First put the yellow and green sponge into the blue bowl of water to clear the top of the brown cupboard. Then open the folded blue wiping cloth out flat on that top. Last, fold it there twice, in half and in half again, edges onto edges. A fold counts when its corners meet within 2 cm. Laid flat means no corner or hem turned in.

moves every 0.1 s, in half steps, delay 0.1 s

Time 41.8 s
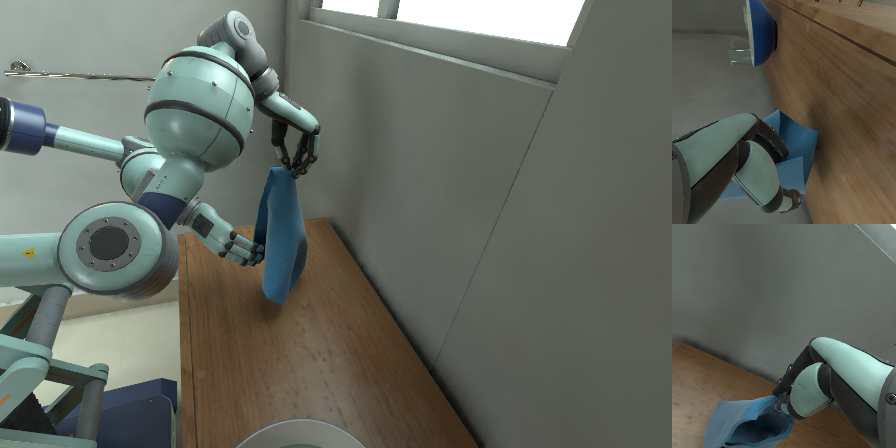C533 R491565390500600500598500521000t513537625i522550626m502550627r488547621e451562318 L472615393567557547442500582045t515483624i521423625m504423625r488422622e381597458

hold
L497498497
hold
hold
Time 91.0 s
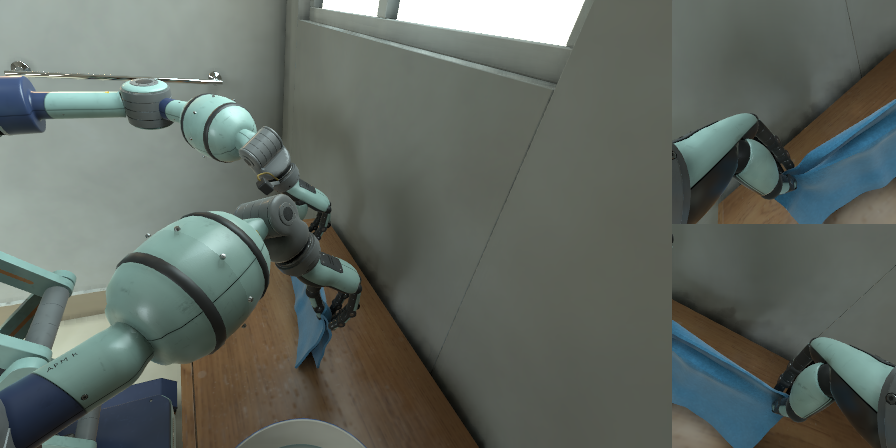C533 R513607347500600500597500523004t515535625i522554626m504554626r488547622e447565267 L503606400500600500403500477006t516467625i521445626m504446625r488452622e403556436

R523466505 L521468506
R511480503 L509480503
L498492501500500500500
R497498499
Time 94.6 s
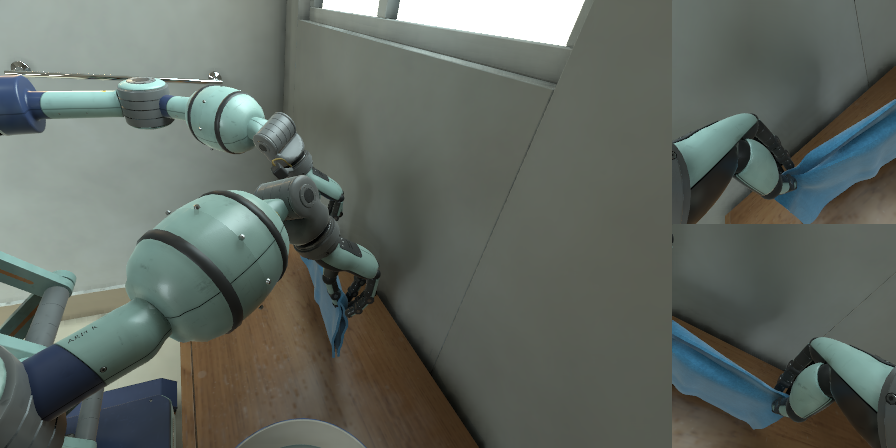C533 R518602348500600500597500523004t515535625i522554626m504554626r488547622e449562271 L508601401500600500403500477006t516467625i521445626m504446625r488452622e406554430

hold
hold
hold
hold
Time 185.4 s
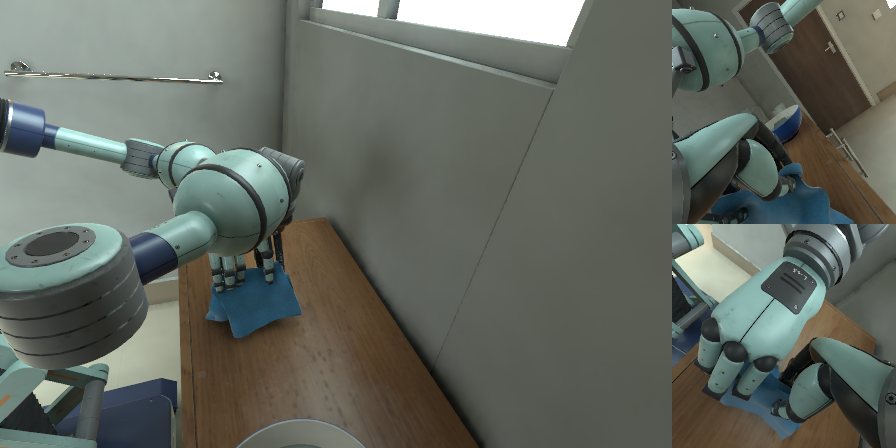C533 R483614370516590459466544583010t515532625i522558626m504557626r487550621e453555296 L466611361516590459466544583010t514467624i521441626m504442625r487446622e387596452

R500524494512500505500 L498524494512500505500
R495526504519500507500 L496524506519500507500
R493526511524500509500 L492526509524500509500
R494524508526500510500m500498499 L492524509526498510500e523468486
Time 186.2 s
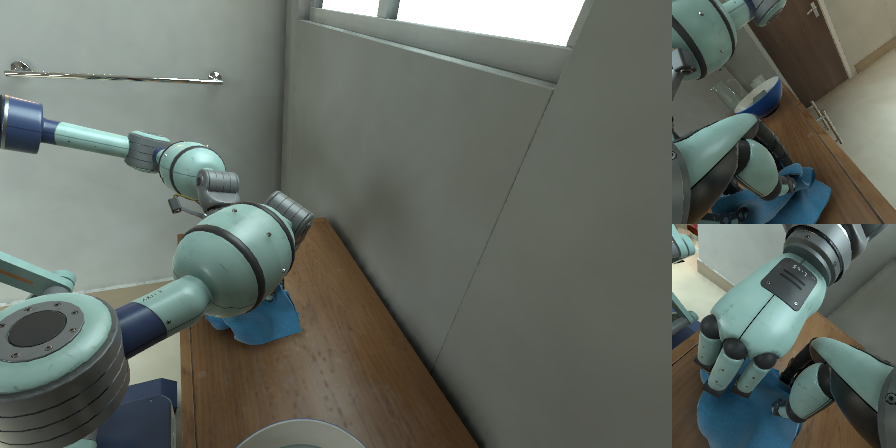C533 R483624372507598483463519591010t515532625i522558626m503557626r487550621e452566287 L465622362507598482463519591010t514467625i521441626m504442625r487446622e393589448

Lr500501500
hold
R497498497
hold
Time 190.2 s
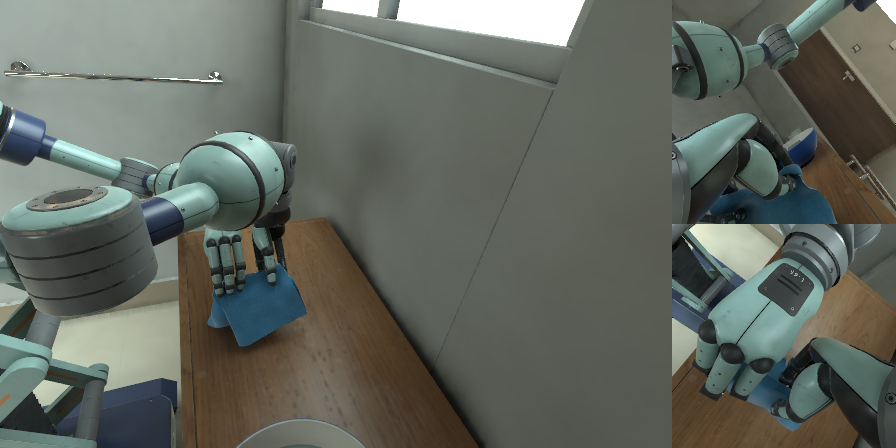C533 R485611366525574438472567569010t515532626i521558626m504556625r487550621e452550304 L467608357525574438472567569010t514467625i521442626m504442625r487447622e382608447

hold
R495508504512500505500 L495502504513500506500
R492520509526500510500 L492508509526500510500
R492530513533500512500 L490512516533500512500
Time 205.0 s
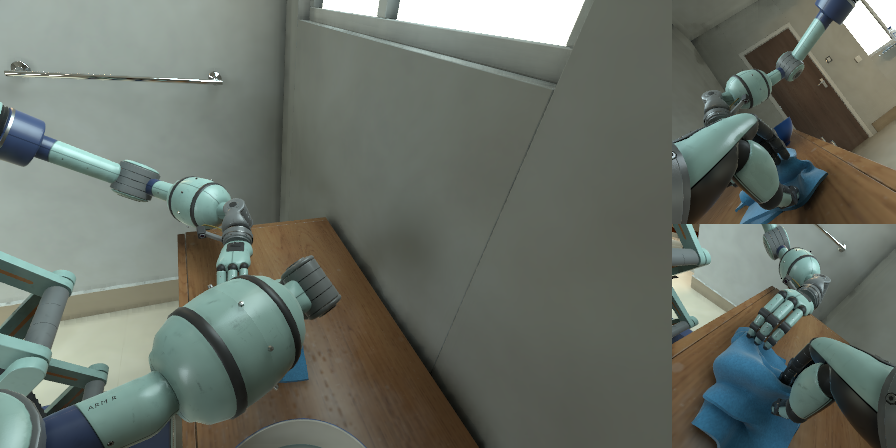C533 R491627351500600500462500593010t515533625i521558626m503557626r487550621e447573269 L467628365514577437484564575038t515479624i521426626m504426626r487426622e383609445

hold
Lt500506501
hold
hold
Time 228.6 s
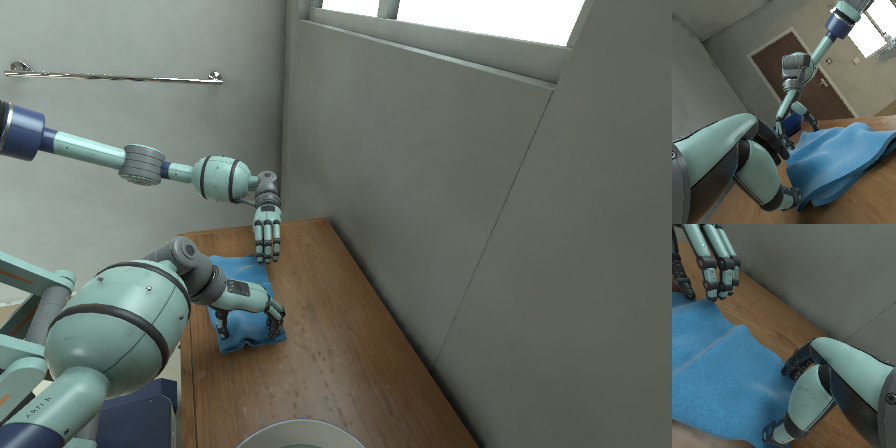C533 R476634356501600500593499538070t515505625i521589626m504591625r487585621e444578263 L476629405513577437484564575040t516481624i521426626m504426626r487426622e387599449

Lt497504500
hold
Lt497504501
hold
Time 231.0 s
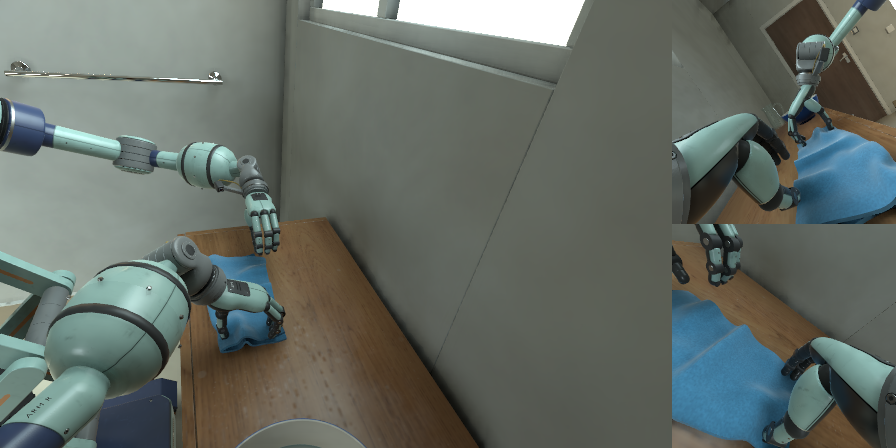C533 R476634356501600500593499538070t515505625i521589626m504591625r487585621e444578263 L474622405521582447464557574039t515481624i521426626m504426626r487426622e376598461

hold
hold
hold
L495496497
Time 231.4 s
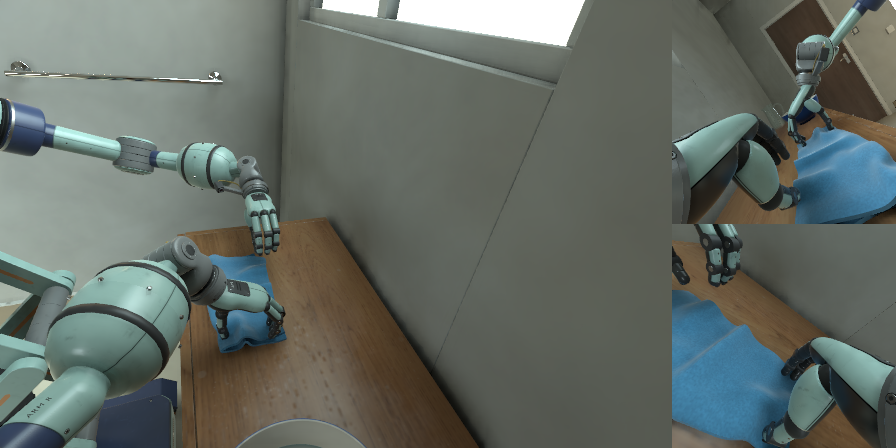C533 R476634356501600500593499538070t515505625i521589626m504591625r487585621e444578263 L474622405520582447465557574039t515480624i521426626m504426626r487426622e376599461

hold
hold
hold
hold
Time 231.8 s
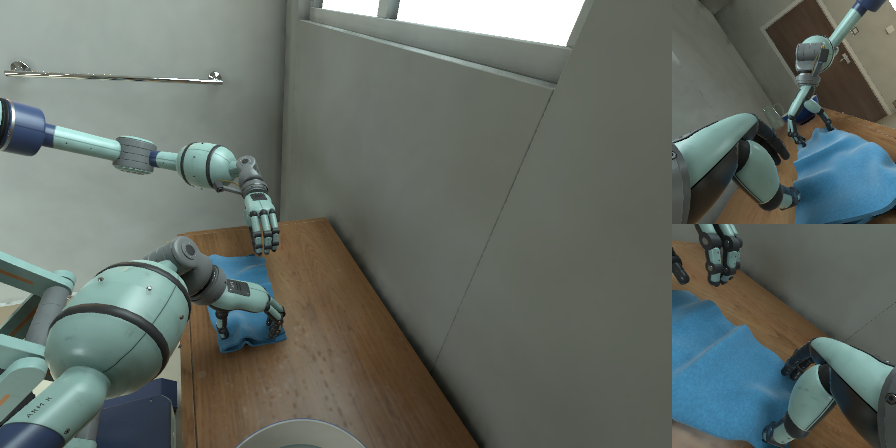C533 R476634356501600500593499538070t515505625i521589626m504591625r487585621e444578263 L474621405520582447465557574039t515480624i521426626m504426626r487426622e376599462

hold
hold
hold
hold
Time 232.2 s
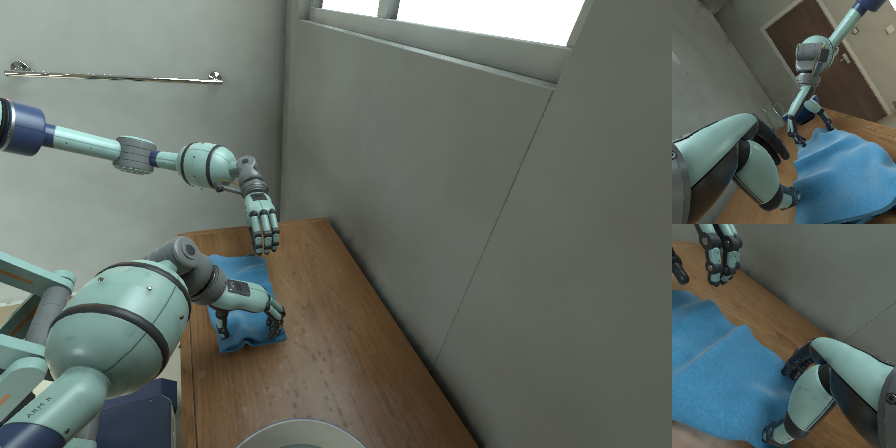C533 R476634356501600500593499538070t515505625i521589626m504591625r487585621e444578263 L474621405520582447465557574039t515480624i521426626m504426626r487426622e376599462

hold
hold
L494496500503492501500i500499500r500499500
L490496501506484504500t500504500i500496500m500496500r500496500
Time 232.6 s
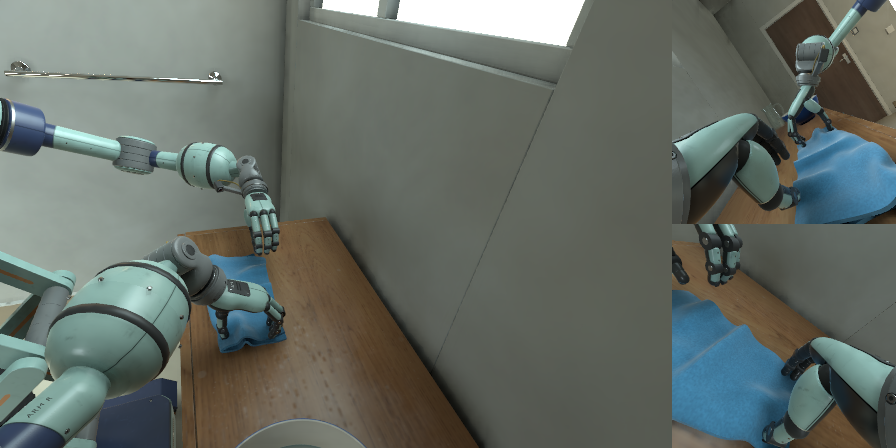C533 R476634356501600500593499538070t515505625i521589626m504591625r487585621e444578263 L474621405521582447464557574039t515480624i521426626m504426626r487426622e376599462

L484496503509476510500t500507500i500492500m500493500r500492500
L482494504512468511500t500510500i500490500m500490500r500490500
L480494504514466510500t500509500i500491500m500491500r500491500e481464533
L480494504514466510500
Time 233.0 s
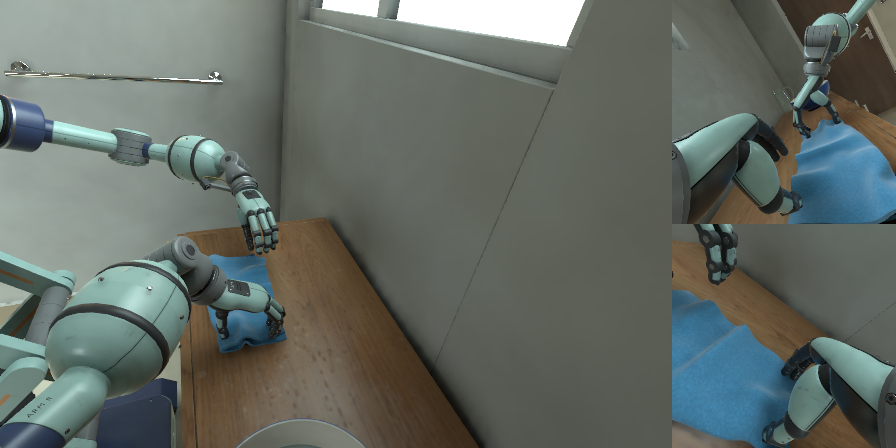C533 R476634356501600500593499538070t515505625i521589626m504591625r487585621e444578263 L471621406524587457447549569056t515488624i521417626m504418626r487417622e370596468

L480492504512464511500
L480494504512464511500
L480494502512466511500
L482496502513466513500
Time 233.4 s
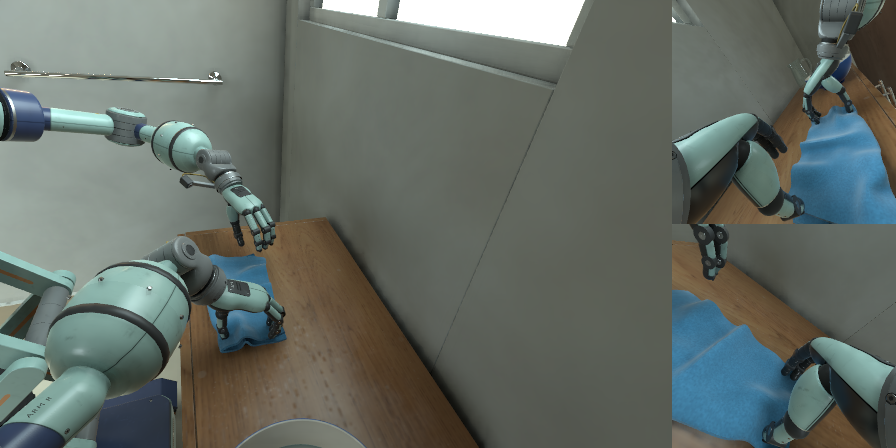C533 R476634356501600500593499538070t515505625i521589626m504591625r487585621e444578263 L468620408526592472427538557063t515492624i521414626m504414626r487413622e366585476

L484496501513464513500
L485498500514464510500
L485498500514466510500
L487500500512466511500
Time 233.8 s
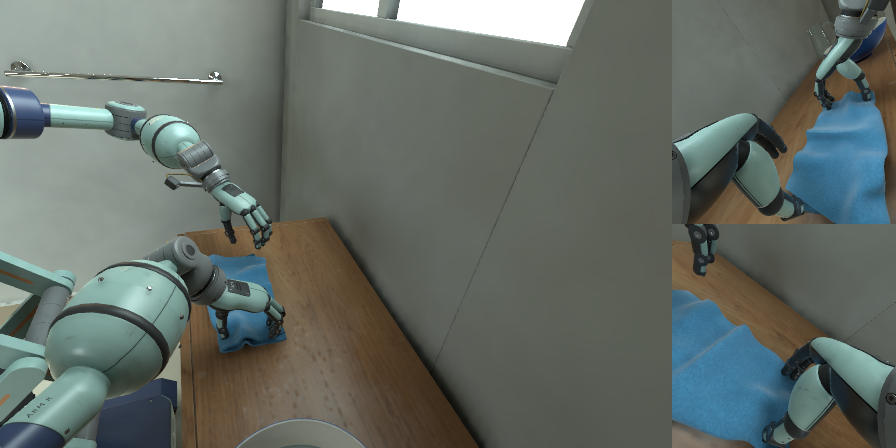C533 R476634356501600500593499538070t515505625i521589626m504591625r487585621e444578263 L465620409523596487412526540063t515492624i521414626m504414626r487413622e366581477

L488500502506464513500
L488502502502462512500
L488504502501462510500e527502481
L489504499501464510500
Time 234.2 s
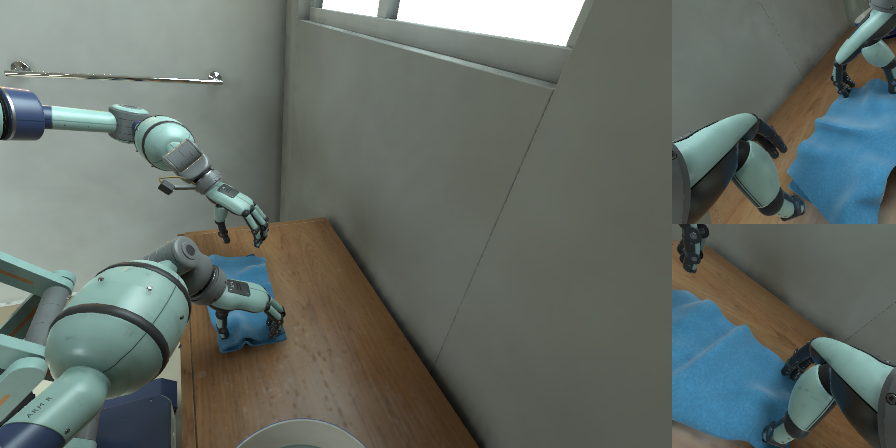C533 R476634356501600500593499538070t515505625i521589626m504591625r487585621e444578263 L462621410516599495403516516063t515492624i521414626m504414626r487413622e369582475

L491504499499464511500
L489508499499464511500
L491508499499464511500
L491508499500464513500
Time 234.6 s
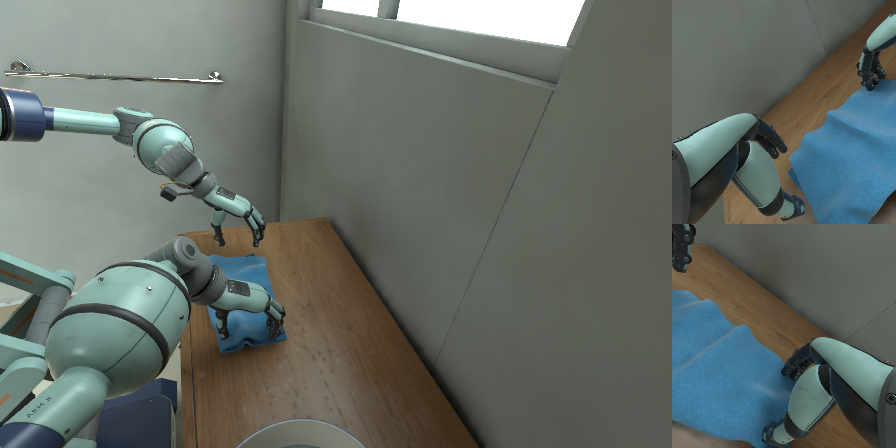C533 R476634356501600500593499538070t515505625i521589626m504591625r487585621e444578263 L460623410509600498401509489063t515492624i521414626m504414626r487413622e373583471

L493508498500464513500
L494508500499464511500
L494506500501466510500e531502471
L494506500501470508500
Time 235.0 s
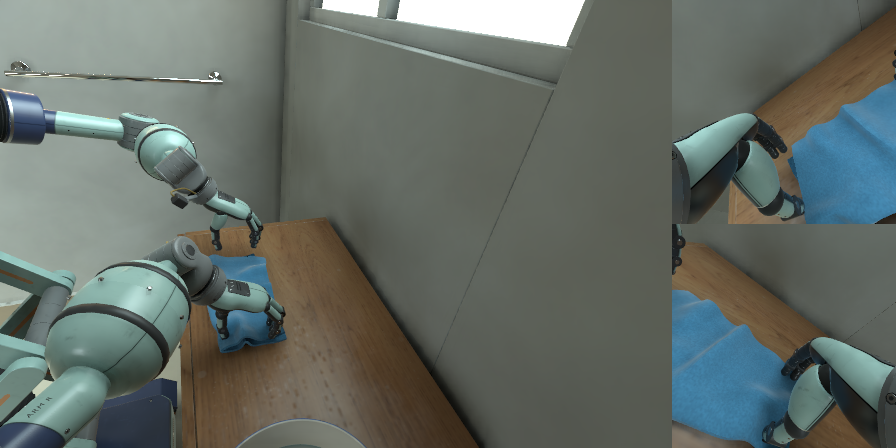C533 R476634356501600500593499538070t515505625i521589626m504591625r487585621e444578263 L459625410500600498407500463063t515492624i521414626m504414626r487413622e379584466

L496514499500482506500
L496524499
L496516499500498500500
hold
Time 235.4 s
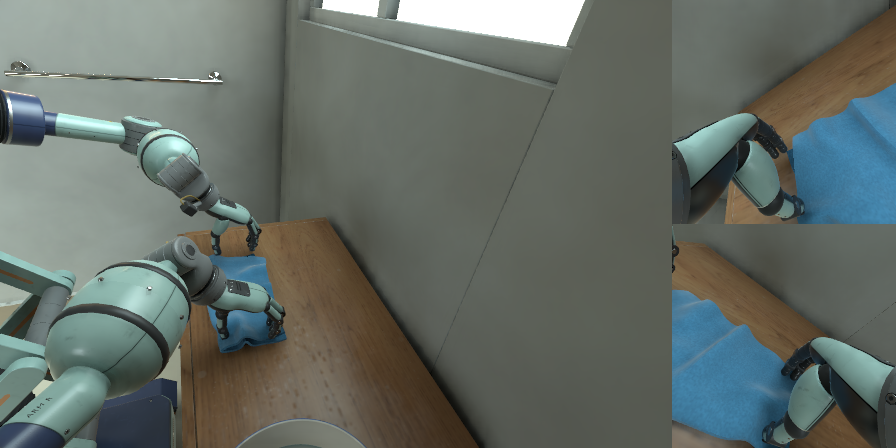C533 R476634356501600500593499538070t515505625i521589626m504591625r487585621e444578263 L458629410496600498412496453063t515492624i521414626m504414626r487413622e382585463

hold
hold
L497500499
hold
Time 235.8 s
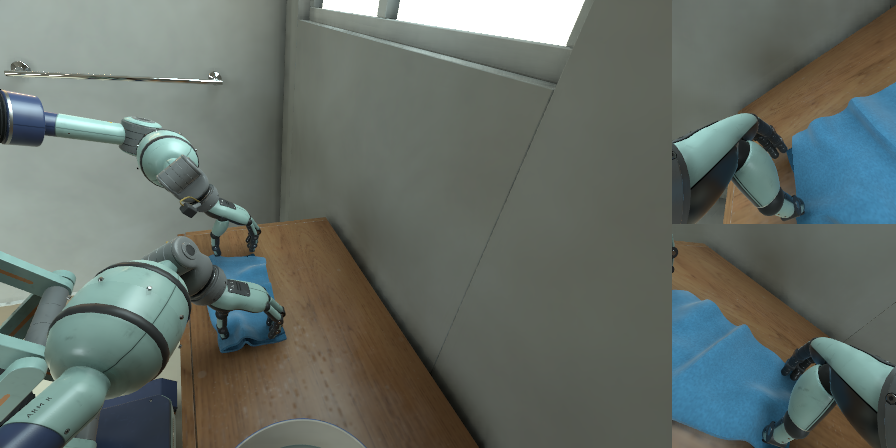C533 R476634356501600500593499538070t515505625i521589626m504591625r487585621e444578263 L458629410497600498412496453063t515492624i521414626m504414626r487413622e382586463

L497504499502500499500
L499512496503500497500
L499516496
L497512499
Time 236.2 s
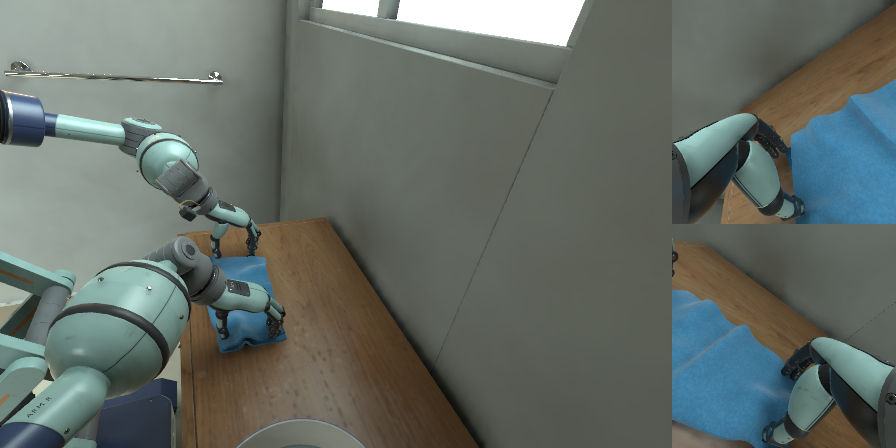C533 R476634356501600500593499538070t515505625i521589626m504591625r487585621e444578263 L458631410498600499412498453063t515492624i521414626m504414626r487413622e382587463

L498506501
L497504499
L499502498
hold
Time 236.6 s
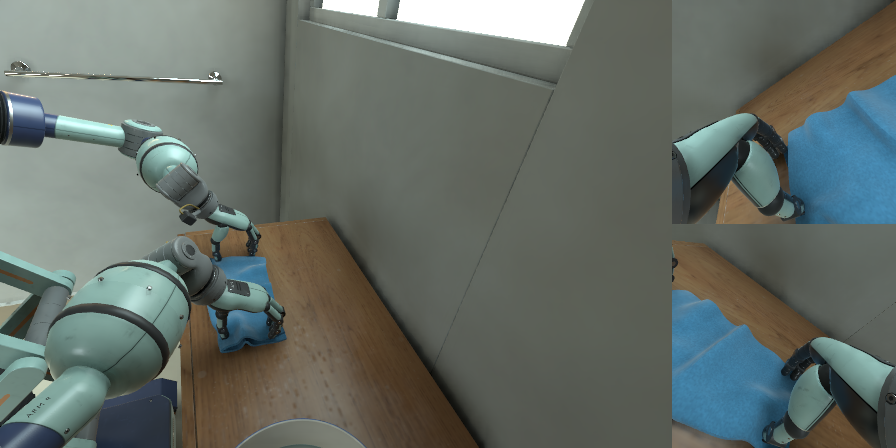C533 R476634356501600500593499538070t515505625i521589626m504591625r487585621e444578263 L458632410498600499412498453063t515492624i521414626m504414626r487413622e381588463

L497500499
hold
hold
Lt500501500
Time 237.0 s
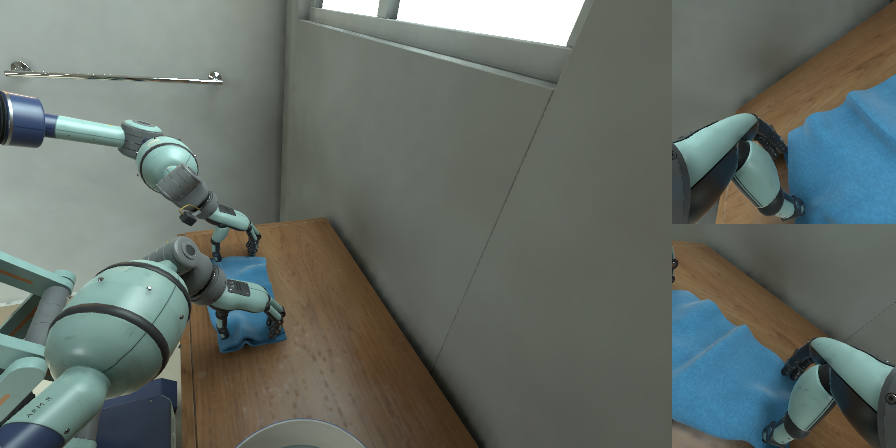C533 R476634356501600500593499538070t515505625i521589626m504591625r487585621e444578263 L458633410498600499412498453064t515492624i521414626m504414626r487413622e381588463

hold
L499500498
hold
hold
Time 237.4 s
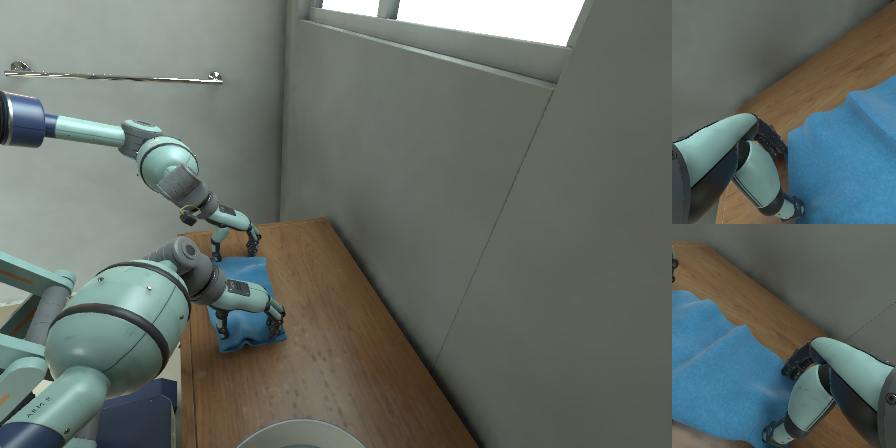C533 R476634356501600500593499538070t515505625i521589626m504591625r487585621e444578263 L458633410498600499412498453064t515493624i521414626m504414626r487413622e381588462

Li500500499
hold
hold
hold
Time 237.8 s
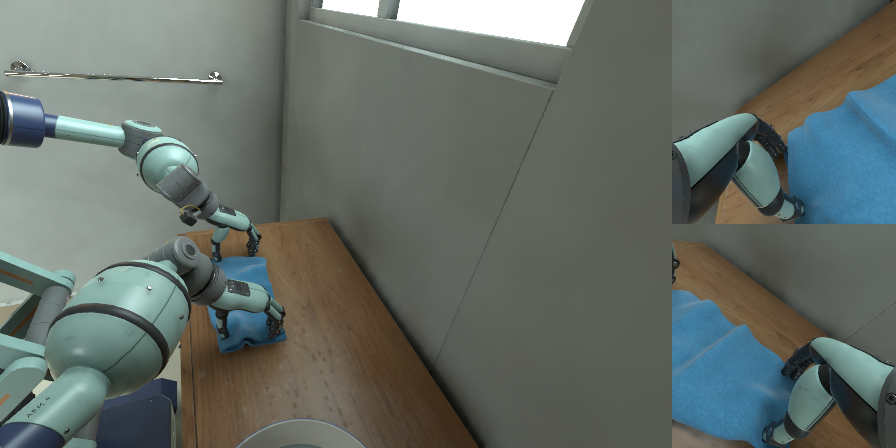C533 R476634356501600500593499538070t515505625i521589626m504591625r487585621e444578263 L458633410498600499412498453064t515493624i521414625m504414626r487413622e381588462

hold
Lt500499500
hold
hold
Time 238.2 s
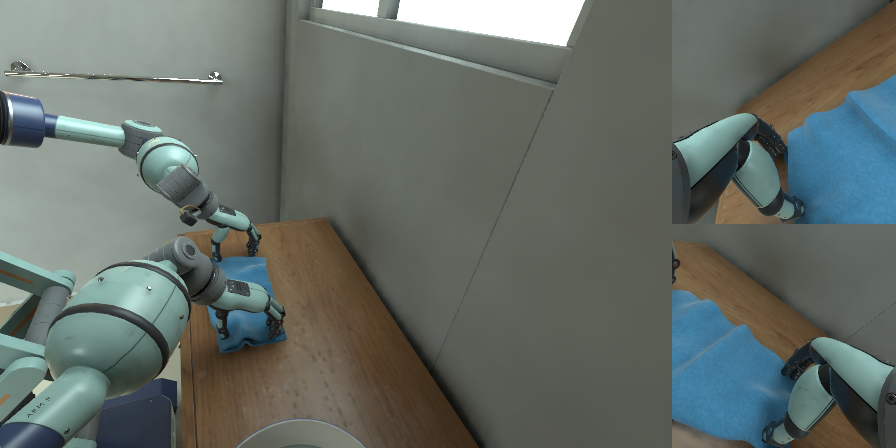C533 R476634356501600500593499538070t515505625i521589626m504591625r487585621e444578263 L458633410498600499412498453064t515493624i521414625m504414626r487413622e381588462

hold
Lt501500500
hold
hold
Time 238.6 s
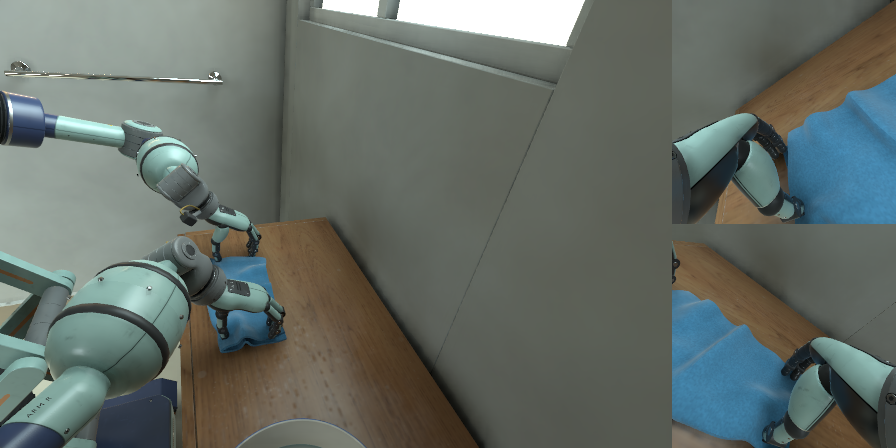C533 R476634356501600500593499538070t515505625i521589626m504591625r487585621e444578263 L458633410498600499412498453064t515493624i521414625m504414626r487413622e381588462

Lt501499500
hold
hold
hold
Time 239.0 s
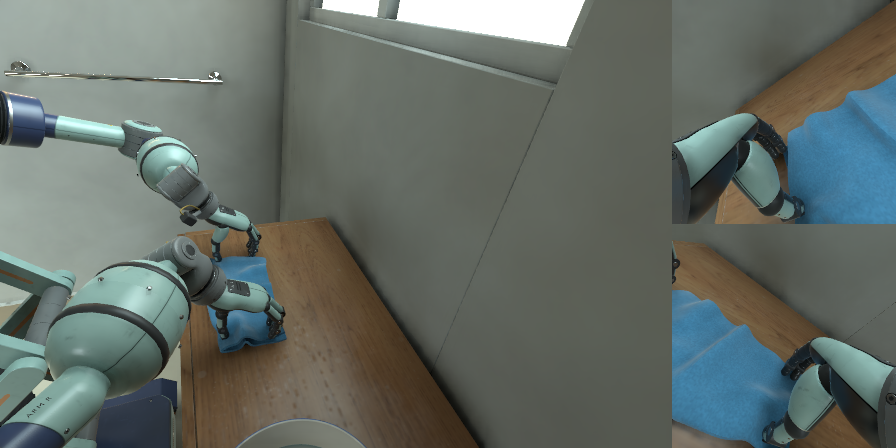C533 R476634356501600500593499538070t515505625i521589626m504591625r487585621e444578263 L458633410498600499412498453064t515493624i521414625m504414626r487413622e381588462

hold
hold
hold
hold
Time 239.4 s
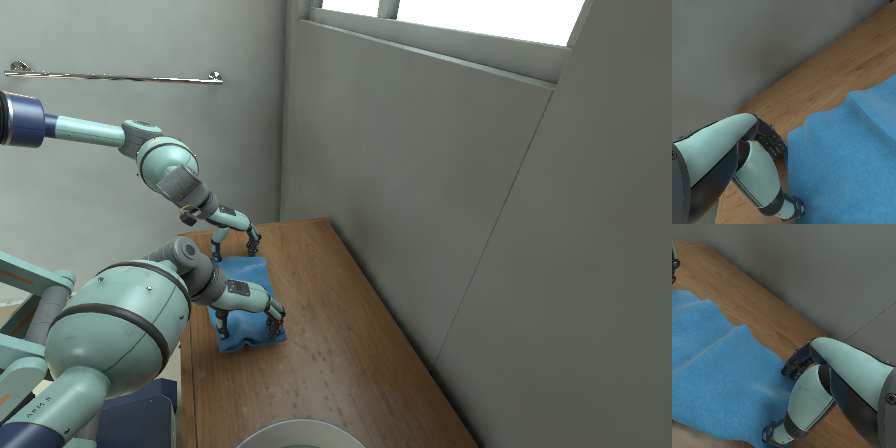C533 R476634356501600500593499538070t515505625i521589626m504591625r487585621e444578263 L458633410498600499412498453064t515493624i521414625m504414626r487413622e381588462

L498502501
L498504501
L497504499
Lt500499501
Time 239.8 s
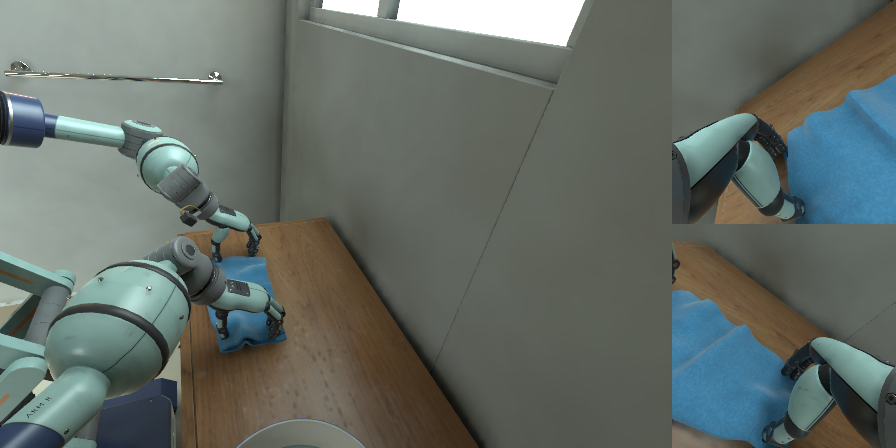C533 R476634356501600500593499538070t515505625i521589626m504591625r487585621e444578263 L458633410498600499412498453064t515493624i521414625m504414626r487413622e381588462

hold
Li500500501
hold
Lt500503500i500497501m500497500r500497500
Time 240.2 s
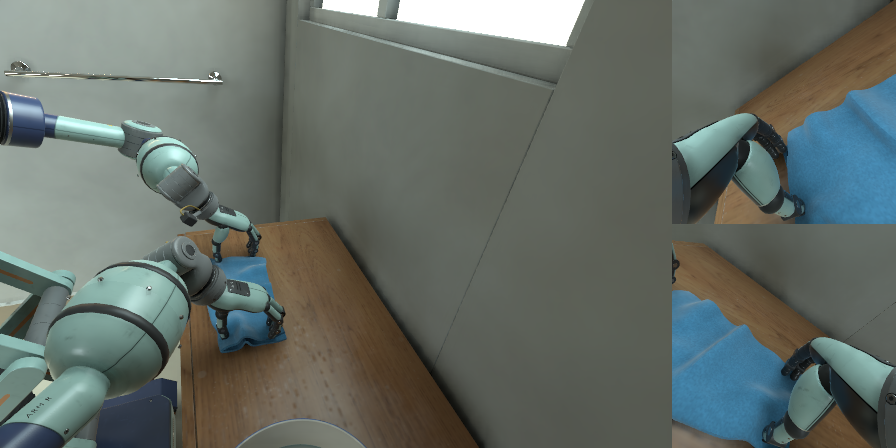C533 R476634356501600500593499538070t515505625i521589626m504591625r487585621e444578263 L458633410498600499412498453064t515493625i521413625m504414626r487413622e381588462

L495502497t500507500i500493500m500494500r500494500
L492502496t500512499i500488499m500491500r500491500
L492504496t500514499i500488499m500492500r500492500
L490504495t500512498i500494499
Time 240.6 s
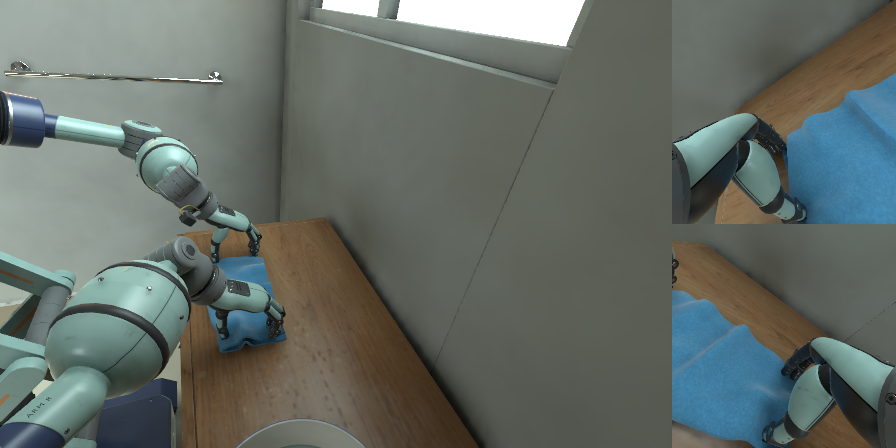C533 R476634356501600500593499538070t515505625i521589626m504591625r487585621e444578263 L458633410498600499412498452079t515500625i521404625m504406626r487405622e381588462

L490502495t500508498i500501500
L490502495t500502500i500502501r500500499
L492500496t500492502i500504501m500502500r500504500
L492500496t500487502i500505501m500503500r500506500
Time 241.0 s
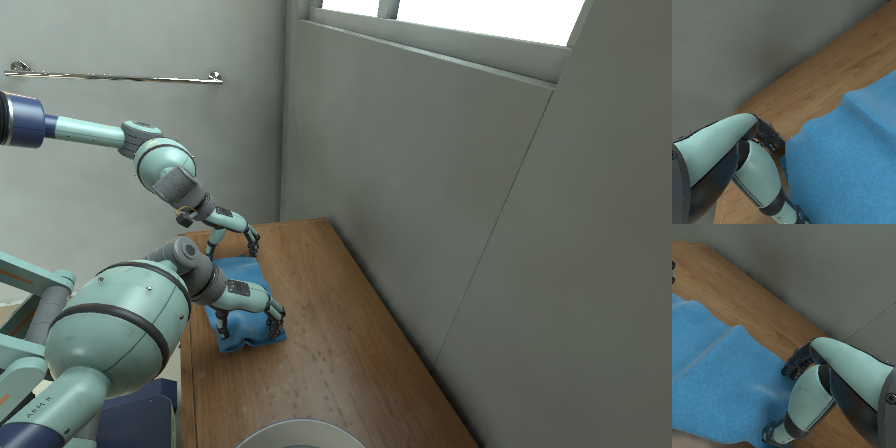C533 R476634356501600500593499538070t515505625i521589626m504591625r487585621e444578263 L456633409498600499412498453090t515508624i521402626m504403626r487403621e381589463

Lt500485502i500506501m500504500
Lt500485502i500506501m500504500
Lt500492501i500503500m500502500
Lt500497500i500499500r500501500
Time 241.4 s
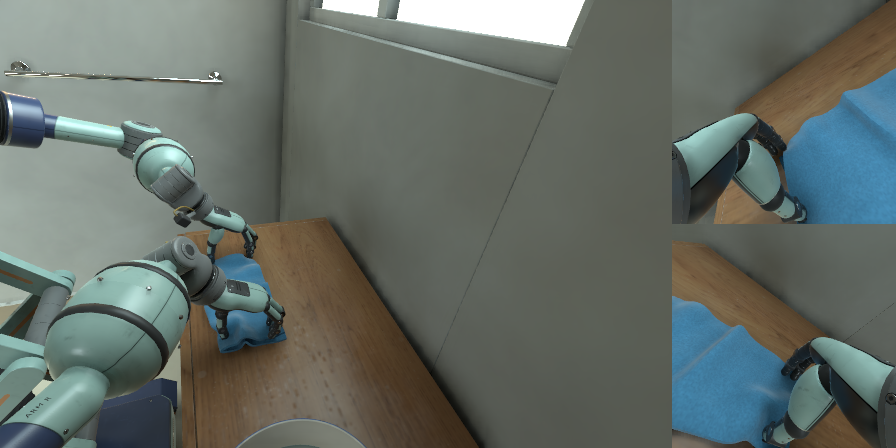C533 R476634356501600500593499538070t515505625i521589626m504591625r487585621e444578263 L456633409498600499412498453073t515496626i521409627m504408626r487408622e381589463

Lt501501499i500497499m500499499
Lt500502499i500497499
Lm500499500r500501500
Lm500500501r500502500
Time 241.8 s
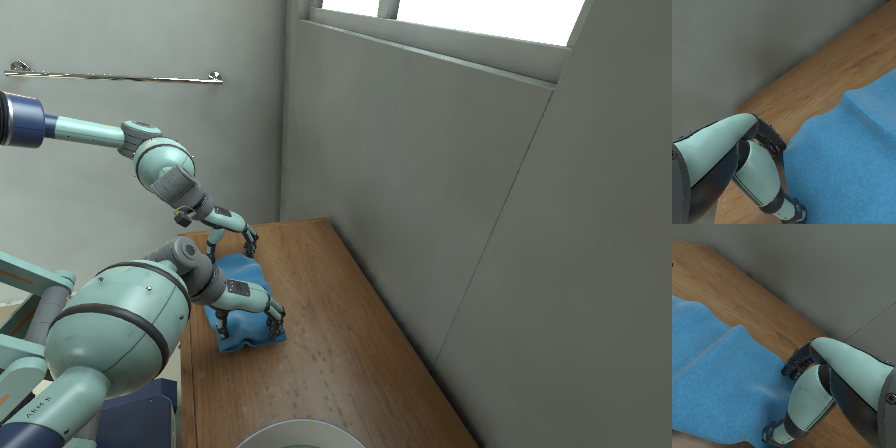C533 R476634356501600500593499538070t515505625i521589626m504591625r487585621e444578263 L456633409498600499412498453076t515498625i521407626m504407625r487409622e381589463

Lm500501500
Lr500502500
Lt500501500
hold
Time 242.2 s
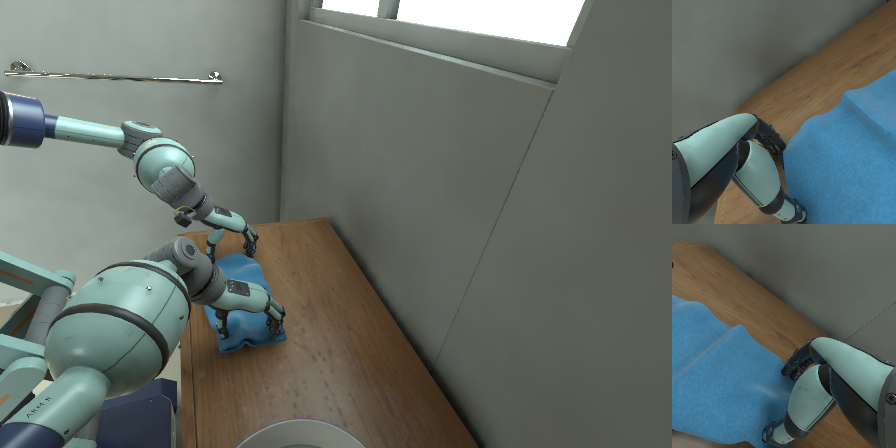C533 R476634356501600500593499538070t515505625i521589626m504591625r487585621e444578263 L456633409498600499412498453076t515498625i521406626m504408625r487411622e381589463

hold
hold
hold
hold
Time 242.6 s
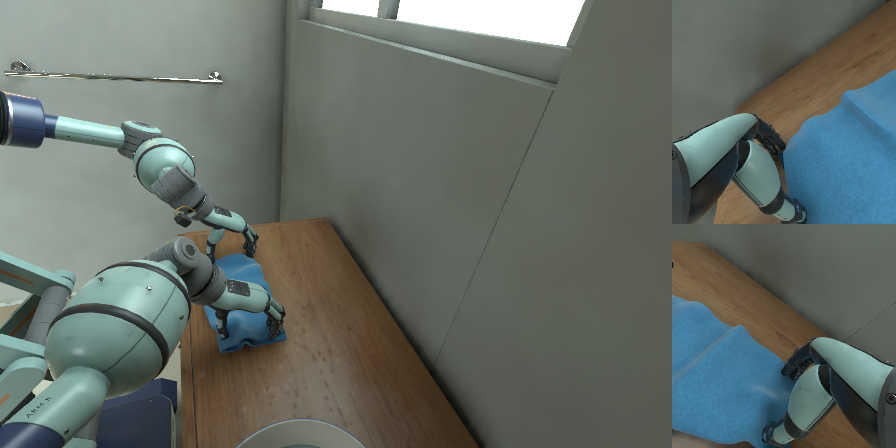C533 R476634356501600500593499538070t515505625i521589626m504591625r487585621e444578263 L456633409498600499412498452076t515498625i521406626m504408625r487412622e381589463

hold
hold
hold
hold
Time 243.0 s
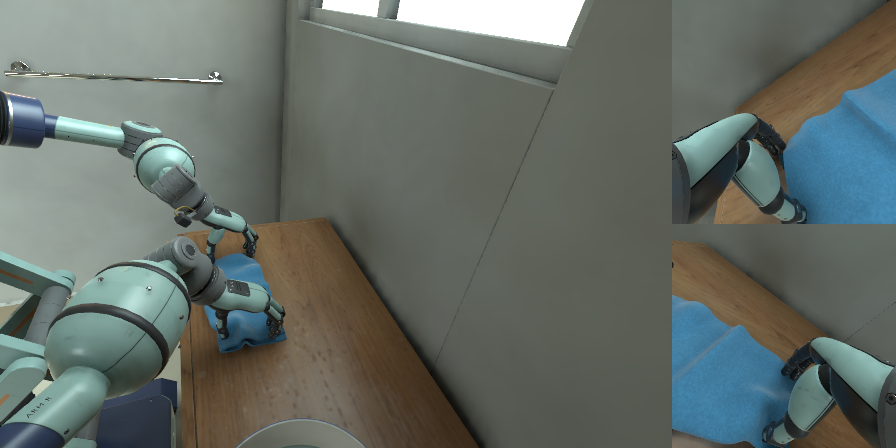C533 R476634356501600500593499538070t515505625i521589626m504591625r487585621e444578263 L456633409498600499412498452076t515498625i521406626m504408625r487412622e381589463

hold
hold
hold
L493498498505498490500
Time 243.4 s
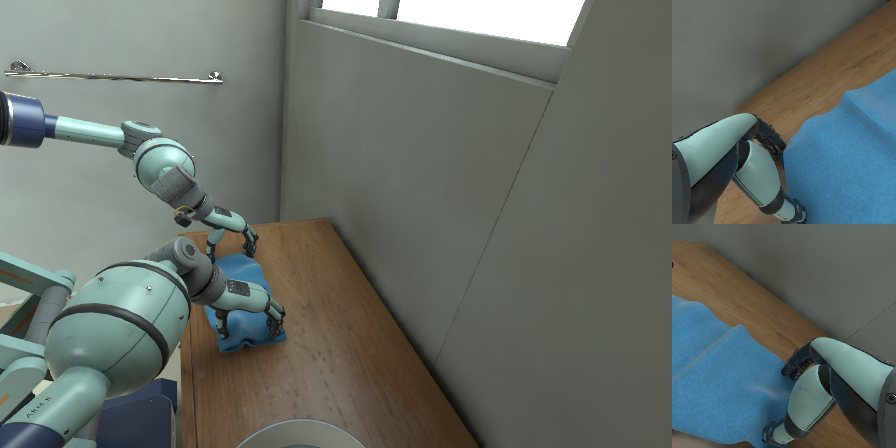C533 R476634356501600500593499538070t515505625i521589626m504591625r487585621e444578263 L456633409498600499412498452076t515498625i521406626m504408625r487412622e381589463

L491494499509494482500e501502497
L489492497514490477500t500501500e503502497
L491490497515490474500
L490490495515494474500t500506499i500497499m500495500r500491500
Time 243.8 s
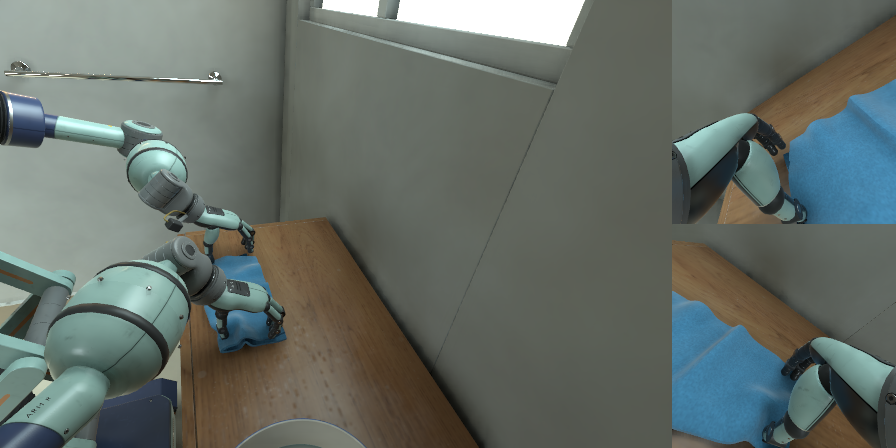C533 R476634356501600500593499538070t515505625i521589626m504591625r487585621e444578263 L455631409511599506415512448076t515498625i521406626m504408625r487412622e381589463

L490492495514496477500t501507499i500497500
L492496496510496484500t501507499i500497500
Lt501506499
L497502499502500499500r500499500
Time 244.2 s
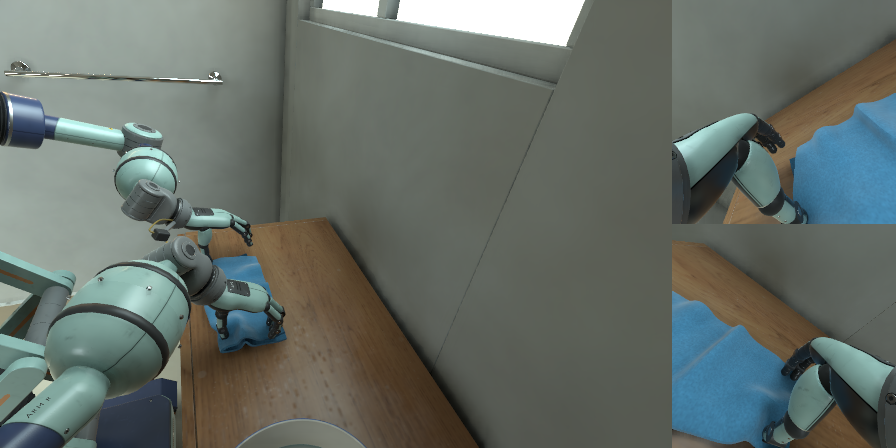C533 R476634356501600500593499538070t515505625i521589626m504591625r487585621e444578263 L454630409523596515420527447084t514502624i521403625m504403625r487403622e381590462

hold
Lt501505500
hold
hold
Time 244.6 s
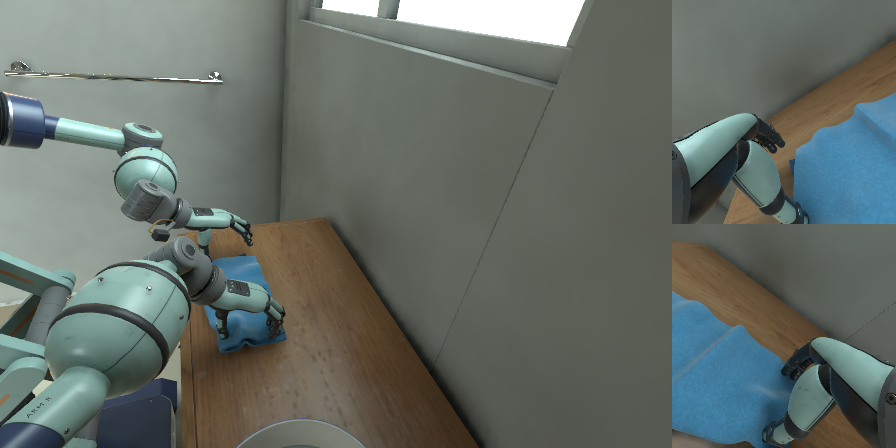C533 R476634356501600500593499538070t515505625i521589626m504591625r487585621e444578263 L454630409523596515419527447086t515504625i521402625m504403625r487402622e381590462

Lt501503499
L500504500
L504504505
L505504509t501502499
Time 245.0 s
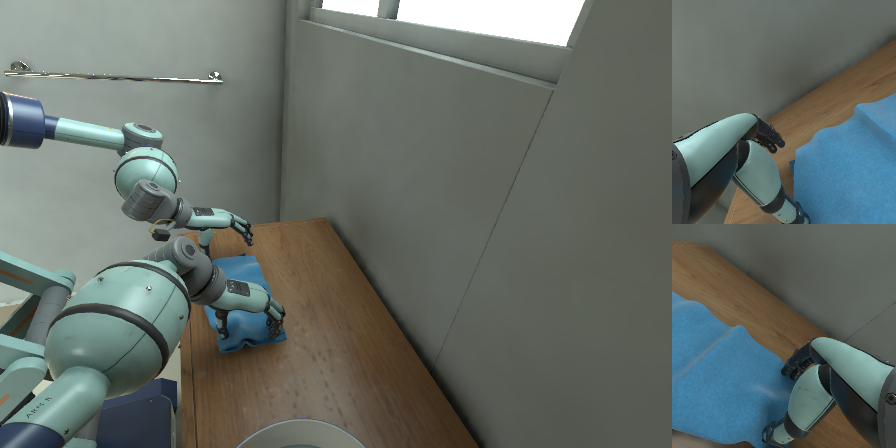C533 R476634356501600500593499538070t515505625i521589626m504591625r487585621e444578263 L455630409523596515419527448088t515506624i521402625m504403625r487402622e381590462

L506504513t501500499
L508504512t500497500
L508504512t499495501
L507492510t499495501
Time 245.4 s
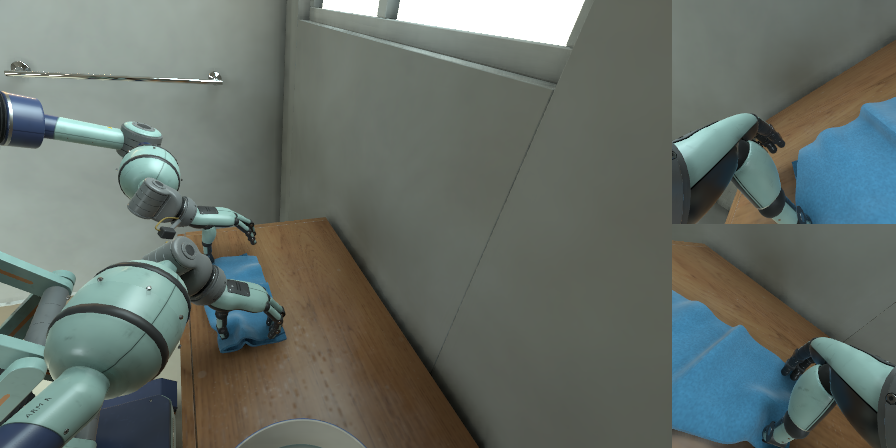C533 R476634356501600500593499538070t515505625i521589626m504591625r487585621e444578263 L456630412523596514419527447090t516508623i521402625m504403625r487402622e380590463

L504472505t498495501
L498460501501504497500e506478504
L492462494501514497500
L488474495501524496500t500500501
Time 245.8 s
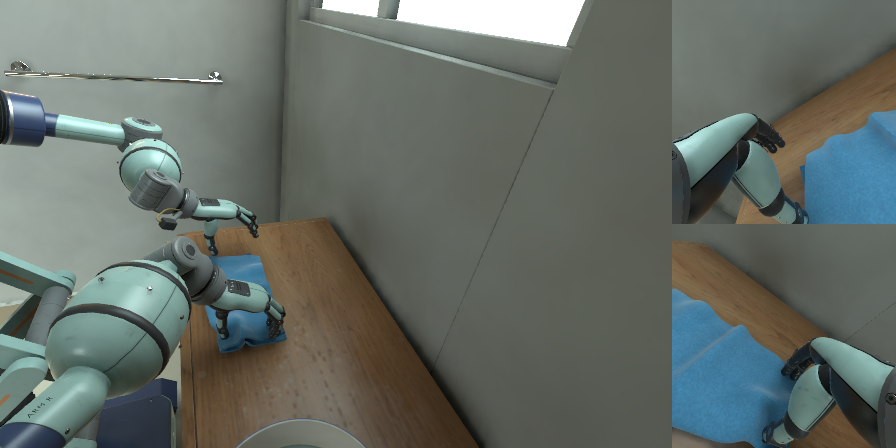C533 R476634356501600500593499538070t515504625i521589626m504590625r487585621e444578263 L457624413524596514418528449085t515503624i521402625m504403625r487402622e381587464

L488484495500530494500t500501500
L488490495500534494500
L487490494500536494500
L485490492500538494500
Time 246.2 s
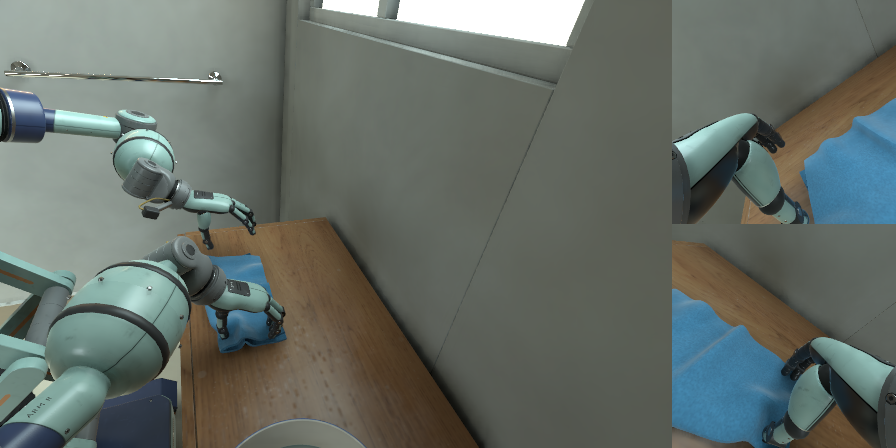C533 R476634356501600500593499538070t515504625i521589626m504590625r487585621e444578263 L455621411530595509410531469086t515504624i521402625m504403625r487402622e375584470

L485492492500538494500e460484532
L486492494500536494500
L486492494500536494500
L486492494501538496500
